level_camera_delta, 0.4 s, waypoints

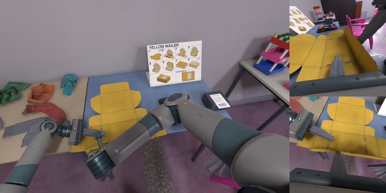R -170 676 298, -12 81 57, 98 0 22, 0. L -235 716 389, 85 50 18, 20 1 -98, 0. Base. Camera 1515, 0 73 69, 100 0 0

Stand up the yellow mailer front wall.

R489512558486500497501 L500516496498500504500 B500500500
